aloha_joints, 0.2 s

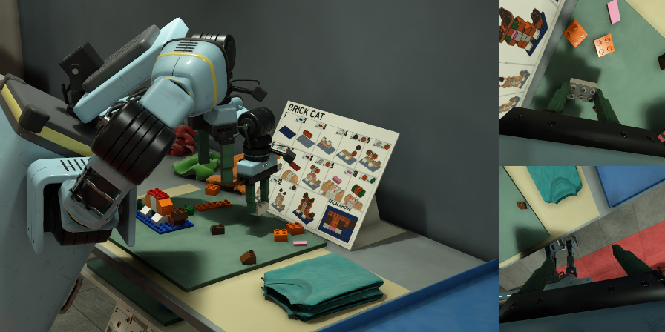R joints 27 124 46 120 -40 100 -129, 317 -294 1139, 0 0 -100, 0 -100 0, 110. L joints 126 26 -93 85 -86 89 2, 574 123 879, 1 0 -100, -84 -55 0, 47. Torso joints 334. Base. Camera -165 -1648 1613, 36 88 -31, 92 -38 -1
[2.207, 0.454, -1.624, 1.480, -1.504, 1.554, 0.029, 0.42, 0.472, 2.171, 0.807, 2.097, -0.697, 1.750, -2.247, 1.00, 0.334, 0.000, 0.000, 0.000]

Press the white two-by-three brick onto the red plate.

[2.265, 0.574, -1.604, 1.654, -1.454, 1.602, 0.012, 0.33, 0.475, 2.174, 0.810, 2.092, -0.693, 1.755, -2.248, 1.00, 0.332, 0.000, 0.000, 0.000]
